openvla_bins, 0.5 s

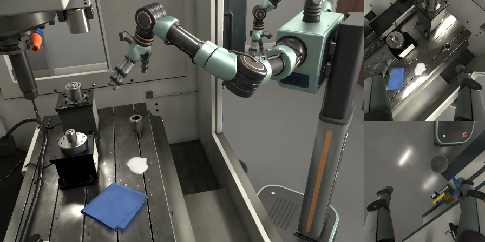R 425 -381 1878, 5 85 53, -56 46 -69, 126, tips 0 -75 146, 12 74 147, -12 74 147. L -174 -150 1102, -37 64 68, 57 -42 71, 126, tips 0 75 145, 12 -74 147, -12 -74 147. Camera 1693, -5 -85 -53

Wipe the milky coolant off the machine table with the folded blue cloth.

128 128 128 128 128 128 255 128 128 128 128 128 128 128 128 128 85 208 63 127 113 133 255 128 128 128 128 128 128 128 128 128
